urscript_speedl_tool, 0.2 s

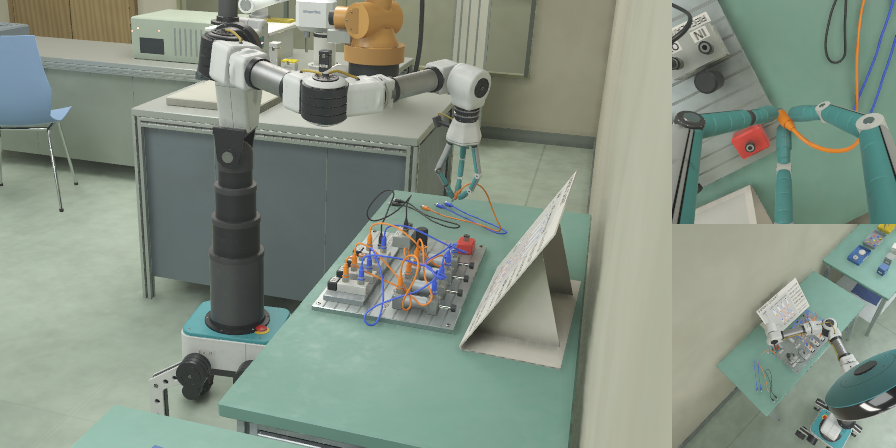R 319 651 1943, 0 99 17, 96 -5 29, 10, tips 0 -13 199, 10 6 199, -9 5 199. Base. Camera 787, 1 36 93, 100 -3 0

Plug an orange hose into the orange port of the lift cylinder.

speedl(in_tool([-0.137, -0.124, -0.035, -0.25, -0.11, -0.58]), a=5)
rq_move(255)
set_thumb([0.000, 0.000, 0.000])
set_index([0.000, 0.000, 0.000])
set_middle([0.000, 0.000, 0.000])
set_base([0.000, 0.000, 0.00])
